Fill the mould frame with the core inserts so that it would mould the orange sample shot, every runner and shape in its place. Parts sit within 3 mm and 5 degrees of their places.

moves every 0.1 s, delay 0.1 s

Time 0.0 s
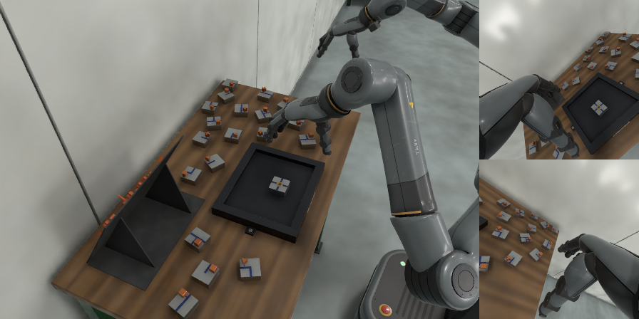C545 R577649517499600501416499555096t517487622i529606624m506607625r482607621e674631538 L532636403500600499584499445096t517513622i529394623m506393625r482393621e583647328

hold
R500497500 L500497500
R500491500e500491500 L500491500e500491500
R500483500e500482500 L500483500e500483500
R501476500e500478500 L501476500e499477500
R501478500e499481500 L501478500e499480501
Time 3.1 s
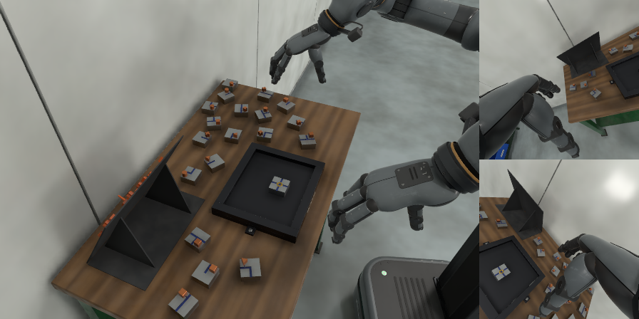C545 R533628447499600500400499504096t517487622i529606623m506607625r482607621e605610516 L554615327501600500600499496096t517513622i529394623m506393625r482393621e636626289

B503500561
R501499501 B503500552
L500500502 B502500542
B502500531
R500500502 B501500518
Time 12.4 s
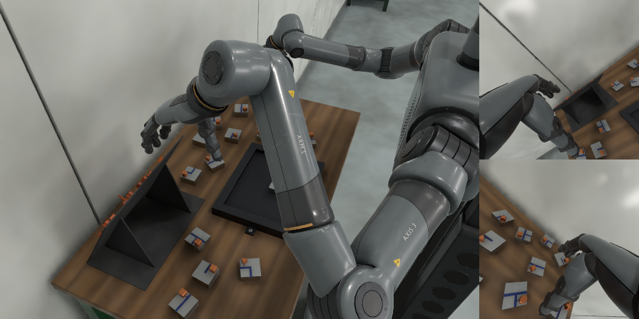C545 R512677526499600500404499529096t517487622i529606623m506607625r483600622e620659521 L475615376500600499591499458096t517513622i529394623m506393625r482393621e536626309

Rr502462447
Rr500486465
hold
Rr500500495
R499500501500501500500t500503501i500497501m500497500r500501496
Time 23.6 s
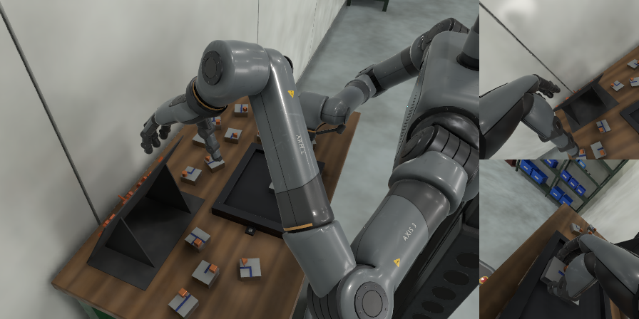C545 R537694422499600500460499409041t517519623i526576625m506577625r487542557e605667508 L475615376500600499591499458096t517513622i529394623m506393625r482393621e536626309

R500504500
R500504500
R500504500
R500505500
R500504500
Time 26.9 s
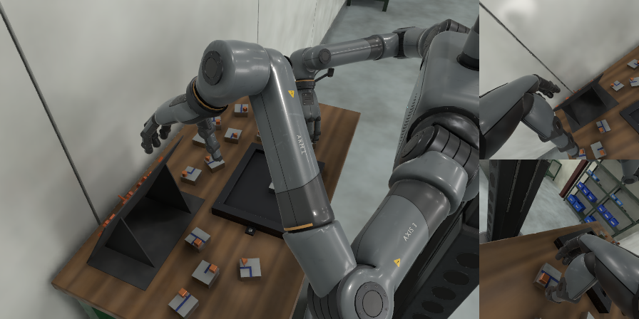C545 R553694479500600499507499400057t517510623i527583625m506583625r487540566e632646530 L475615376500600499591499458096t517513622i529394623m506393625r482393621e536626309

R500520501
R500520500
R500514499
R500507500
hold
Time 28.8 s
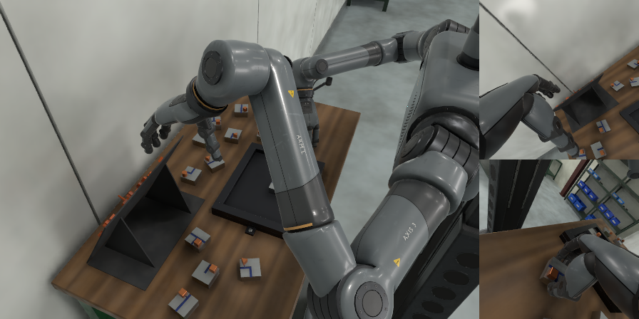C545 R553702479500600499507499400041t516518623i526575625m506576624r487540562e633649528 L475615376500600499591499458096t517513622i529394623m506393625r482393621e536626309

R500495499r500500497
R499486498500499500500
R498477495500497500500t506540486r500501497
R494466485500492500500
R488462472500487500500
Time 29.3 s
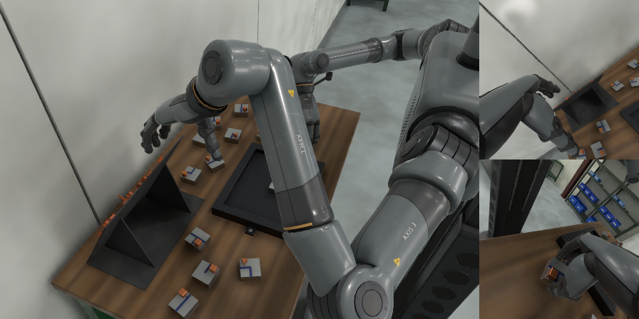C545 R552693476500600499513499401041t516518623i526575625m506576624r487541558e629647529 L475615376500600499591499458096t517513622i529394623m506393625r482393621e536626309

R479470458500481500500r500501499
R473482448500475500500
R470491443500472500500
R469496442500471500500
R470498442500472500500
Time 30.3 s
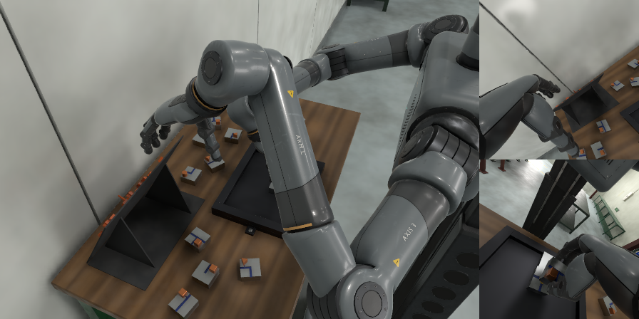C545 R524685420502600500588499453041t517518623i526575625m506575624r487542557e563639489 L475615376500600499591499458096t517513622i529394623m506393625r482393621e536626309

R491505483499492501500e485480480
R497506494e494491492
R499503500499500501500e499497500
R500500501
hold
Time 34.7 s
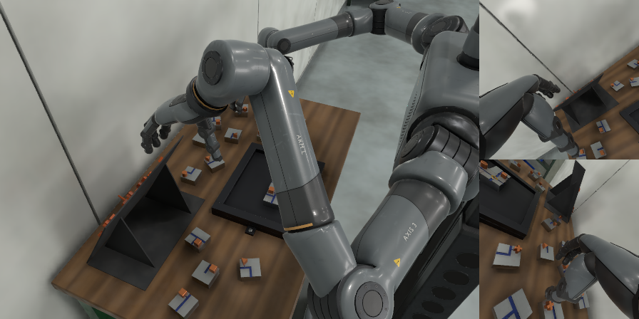C545 R502686512490599504421494439057t517510624i527583625m506583625r487540567e612626535 L475615376500600499591499458096t517513622i529394623m506393625r482393621e536626309

R484501560499538499500
R485501560498537498500
R486499560498537498500
R485500560498537498500
R485502556497534499500
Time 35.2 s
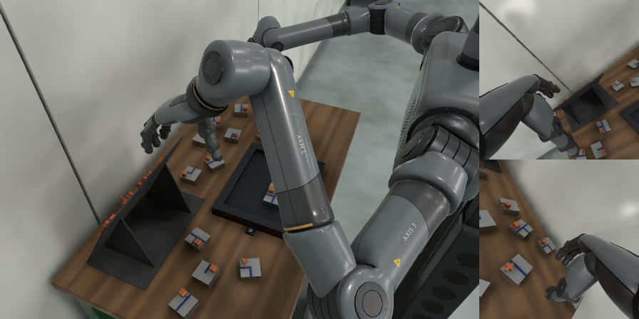C545 R495686545497600504400497504057t517510624i527583625m506583625r487540567e607628533 L475615376500600499591499458096t517513622i529394623m506393625r482393621e536626309

R486508545497527499500
R488514532498519499500
R492516518500511499500
R496514508501505500500
R499508501
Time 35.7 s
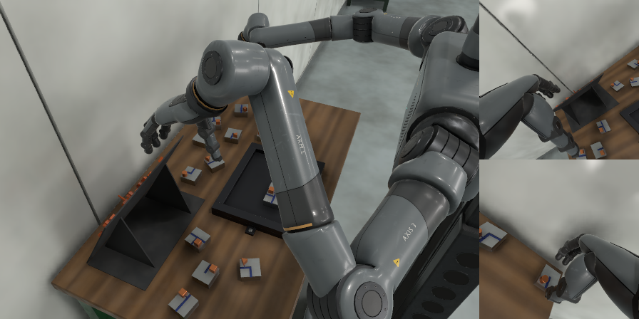C545 R490692563499600500409499541056t517510624i527583625m506582625r487540567e597632528 L475615376500600499591499458096t517513622i529394623m506393625r482393621e536626309

hold
hold
Rm500501499
R499503499m500502499
R499512500
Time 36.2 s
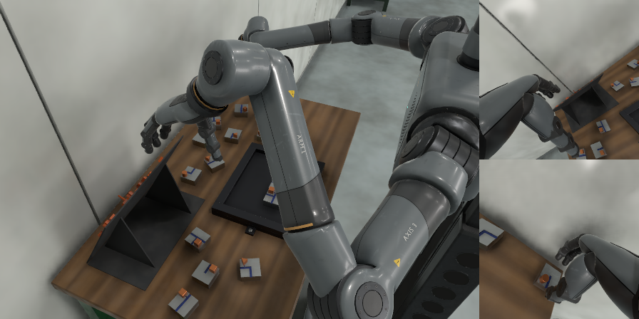C545 R490693564499600501409498542056t517510624i527583625m506582624r487540567e597633528 L475615376500600499591499458096t517513622i529394623m506393625r482393621e536626309

R499521500
R499522500
R499516500m500503500
R499509500
hold
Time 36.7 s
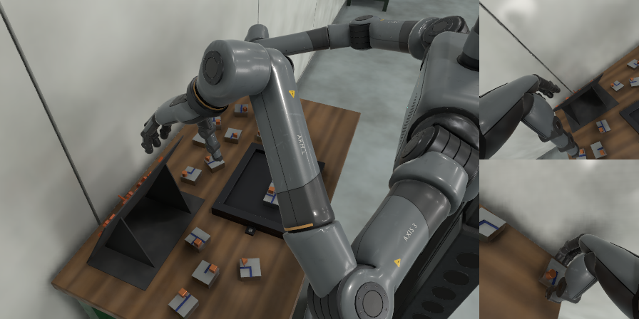C545 R490701564498600501409498542056t517510624i527583625m506582624r487540567e596636526 L475615376500600499591499458096t517513622i529394623m506393625r482393621e536626309

Rm500503501
hold
Rt500503500i500497500m500498500
Rt500505500i500495500m500495500
Rt500505500m500495500
Rt500505500i500495500m500495500
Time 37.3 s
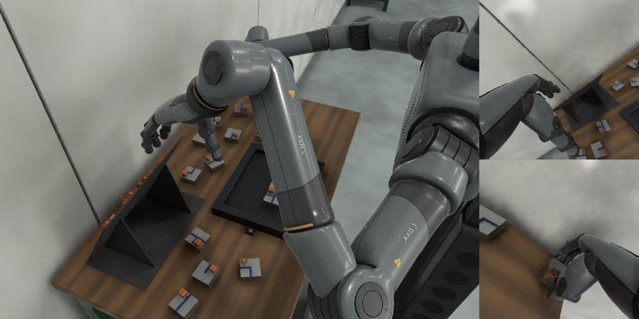C545 R490702564499600501409498542051t517513624i527580625m506580625r487540567e596636526 L475615376500600499591499458096t517513622i529394623m506393625r482393621e536626309

Rt500504500i500495500m500495500
Rt500499500i500495500m500494500
Rt500506499m500497499
Rt502522496i499490498m500490497r500501498
R501499500t504538489i499484496m500484494r500500497
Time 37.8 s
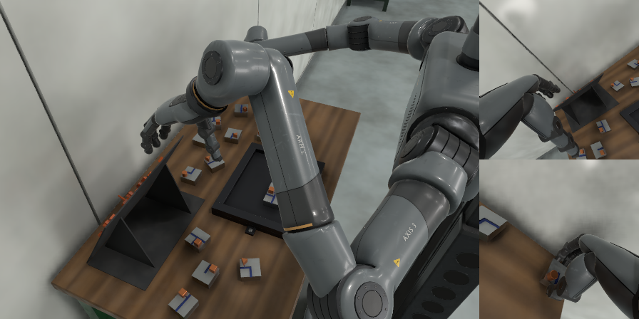C545 R489702563499600501409499542043t517516623i526575625m506575625r487540566e595636526 L475615376500600499591499458096t517513622i529394623m506393625r482393621e536626309

R500498501t504542486i498481495m500482493
R500495501t504542486i498478495m500480493r500500497
R501488498500499500500i498478494m500479493r500500497
R502479495500497500500r500500497e507487508
R507470486500492500500r500500497
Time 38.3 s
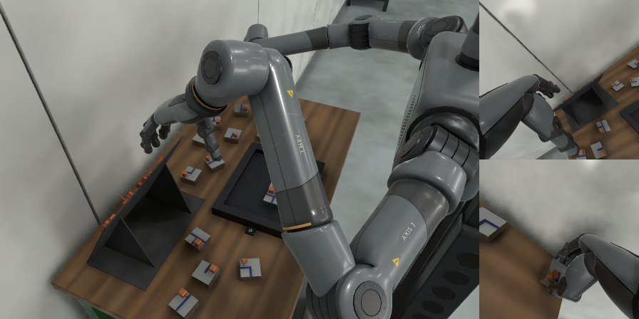C545 R490698563499600501408499540041t515517623i526574625m506575624r487540561e597634528 L475615377501600499591499458096t517513622i529394623m506393625r482393621e536626309

R512465476500487500500
R518474462500482500500t506542485r500501497
R522485452500479500500
R526497445499480500500
R528501442499484500500r500501499
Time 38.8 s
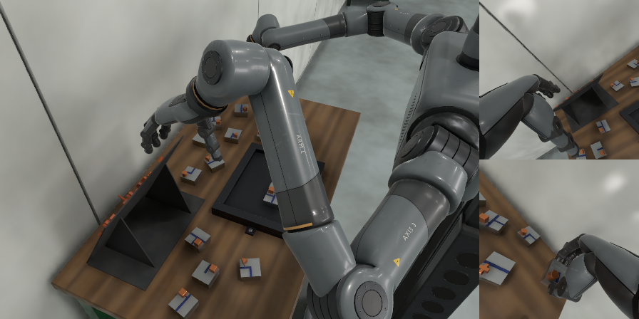C545 R499688543498600501400498510041t515517623i526574625m506575625r487541558e613628535 L475615376501600499591499458096t517513622i529394623m506393625r482393621e536626309

R530505440499490499500
R531506440499495500500
R533506443499500500500
R535505447500505500500t507542486r500501499
R537506448500510500500e521508498
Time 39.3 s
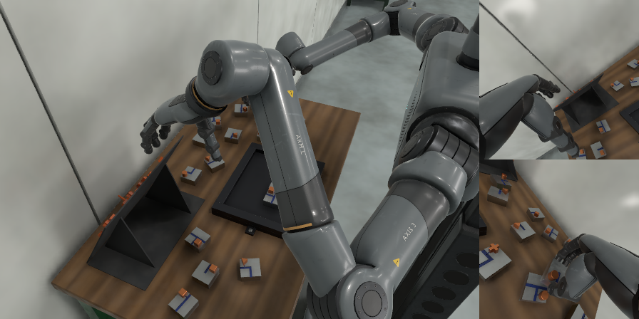C545 R517691512498600501400498504041t515517623i526574625m506575625r487542557e627629536 L475615376501600499591499458096t517513622i529394623m506393625r482393621e536626309

R540507450499515499500
R543507453499520499500
R543505459500524500500
R540504466500524500500
R533503474500522500500
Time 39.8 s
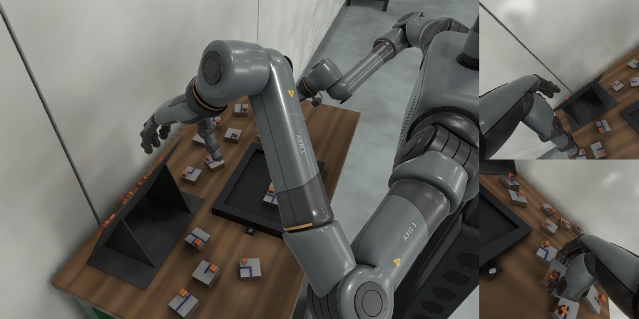C545 R539694489498600501408498540041t516517624i526574625m506575625r486543556e636640532 L475615376501600499591499458096t517513622i529394623m506393625r482393621e536626309

R523502483500516499500
R513501490500509499500e497510496
R505500496500504499500
R501500499
R501501500
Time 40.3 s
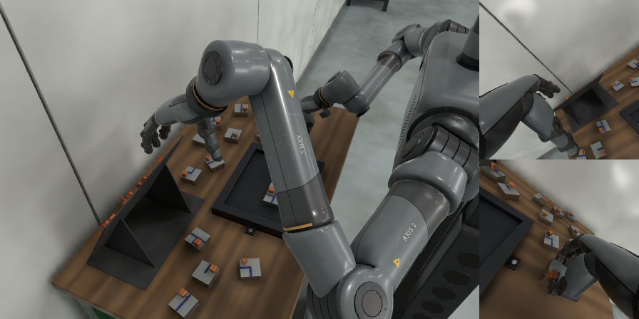C545 R546695484498600501416498555041t516517624i526574625m506575625r486543556e636646530 L475615376500600499591499458096t517513622i529394623m506393625r482393621e536626309

R501503499
R501505499
R501506499
R501504500
hold
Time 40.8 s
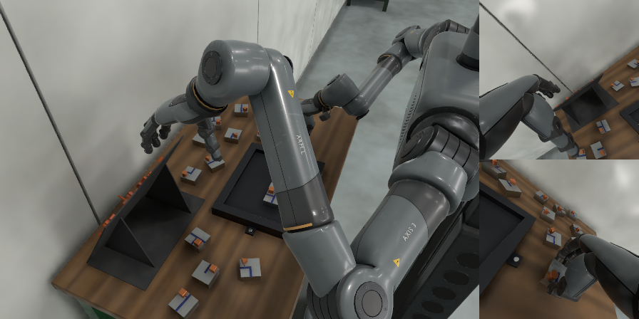C545 R546698484499600501416498555041t516517624i526574625m506575625r486543556e636647529 L475615376500600499591499458096t517513622i529394623m506393625r482393621e536626309

hold
hold
R499503499
R498508499500499499500
R498508499
R499505500
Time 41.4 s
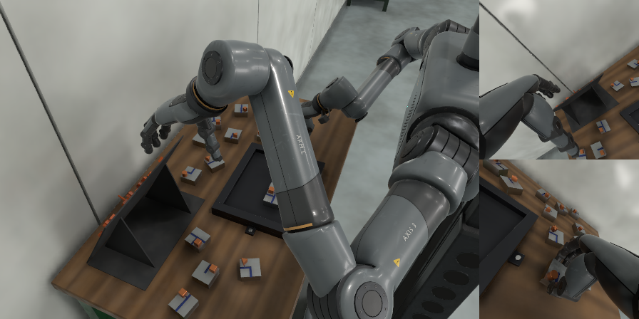C545 R545701484500600501416499554041t516517624i526574625m506575625r486543556e636648528 L475615376500600499591499458096t517513622i529394623m506393625r482393621e536626309

R500502500
hold
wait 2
R500501500t503523495i499489498m500490497
R500500500t500501500i500499500m500499500
Rt500499500i500501500m500501500
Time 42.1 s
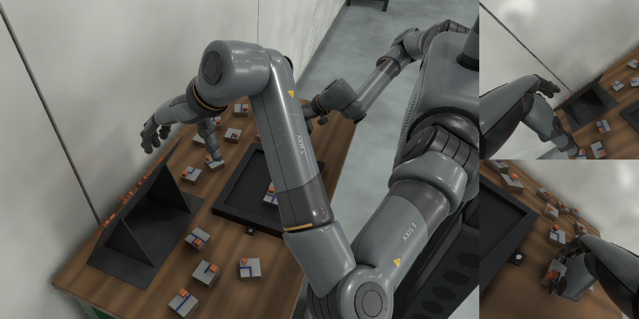C545 R545702484500600501416499554043t516516624i526575625m506575625r486543556e636648528 L475615376500600499591499458096t517513622i529394623m506393625r482393621e536626309

R500498500t500499500i500501500m500501500
R500492500500499500500t500499500i500502500m500502500
R500484500500498499500t500498500i500502500m500502500
R498480499500493497500t500492500i501508500m500508500r500499504
R495480498500486494500t500494500i501506500m500506500r500497506
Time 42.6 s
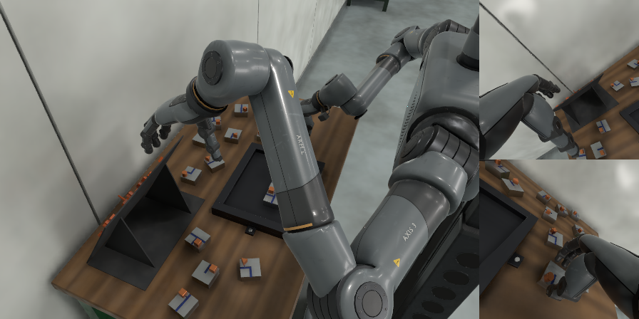C545 R545697484501600501414500552049t516513624i526578625m506578625r486543556e635647529 L475615376500600499591499458096t517513622i529394623m506393625r482393621e536626309

R491485496501478490500t501497500i500503500m500503500r500498507
R490492495501472488500t501501500r500499506e481479509
R490496495501468489500r500500504e483479508
R491496495501466491500r500500503e485481506
R492495494501465493500t500501500
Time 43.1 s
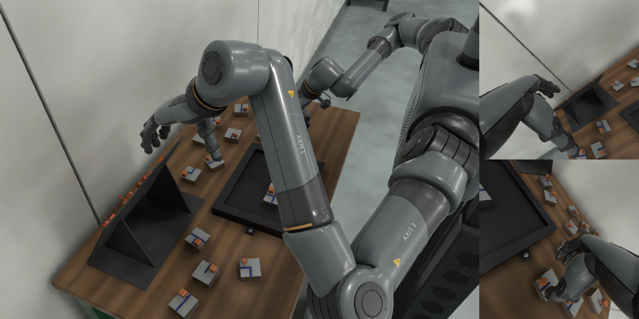C545 R540691482518598509402518500057t517510624i527583625m506583625r487540566e626635534 L475615376500600499591499458096t517513622i529394623m506393625r482393621e536626309

R493495495500465494500
R494495496499465496500
R495495497499464497500
R497496497498465498500
R498496498497464498500
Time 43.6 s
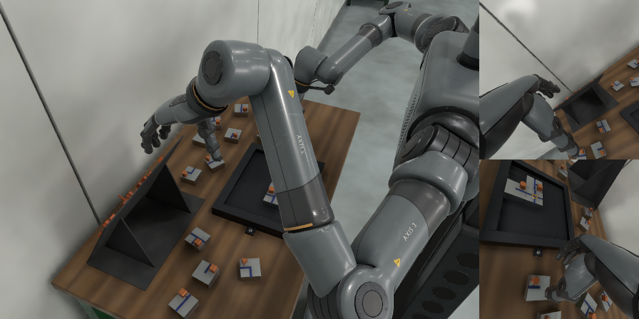C545 R537689479515597520424525440056t517510624i527583625m506583625r487540566e620628536 L475615376500600499591499458096t517513622i529394623m506393625r482393621e536626309

R500495499496464498500
R501495500496464498500
R502497501495465498500
R503498502495465498500
R504498503495464498500
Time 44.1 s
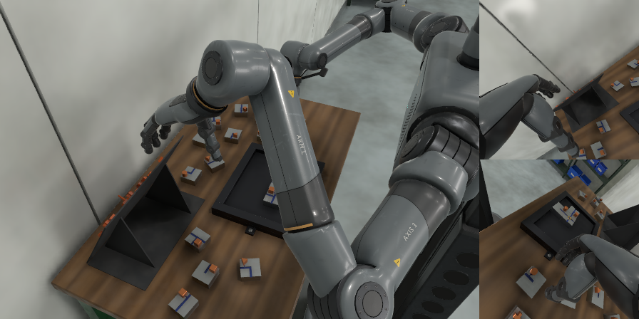C545 R537687479505598519478520404056t517510624i527583625m506583625r487540566e615626535 L475615376500600499591499458096t517513622i529394623m506393625r482393621e536626309

R506498503494464498500
R507498504494464498500
R507499505495465498500
R508500506495464497500
R509501506495464497500
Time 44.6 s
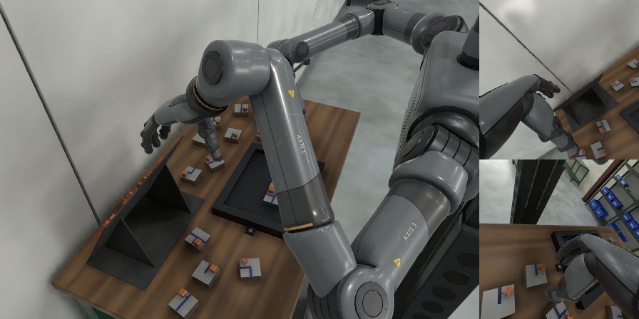C545 R540686481498600509543509410056t517510624i527583625m506583625r487540566e607628533 L475615376500600499591499458096t517513622i529394623m506393625r482393621e536626309

R510502506495466497500e485502495
R510504507495469497500e488501496
R508509506496475497500e491504496
R505515504497483498500
R503516502499490499500
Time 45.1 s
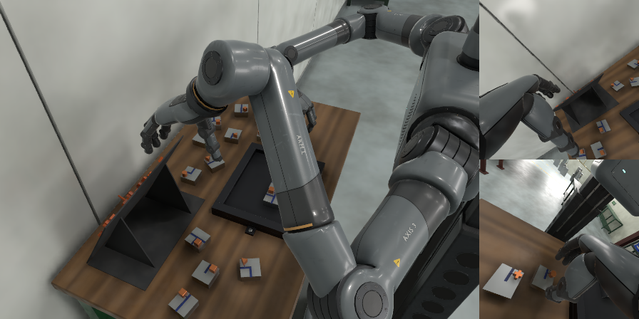C545 R545690483500600499582499443056t517510624i527583625m506583625r487540566e601630531 L475615376500600499591499458096t517513622i529394623m506393625r482393621e536626309

R501513501
R501507500
R500503500500500500500
hold
R500500500
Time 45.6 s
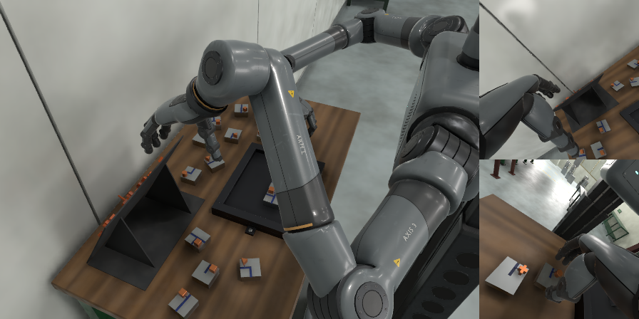C545 R545694483501600499584499446056t517510624i527583625m506583625r487540566e601632530 L475615376500600499591499458096t517513622i529394623m506393625r482393621e536626309

R500501500
R500510500500499500500
R501519500
R501520500
R501514500
R501507500
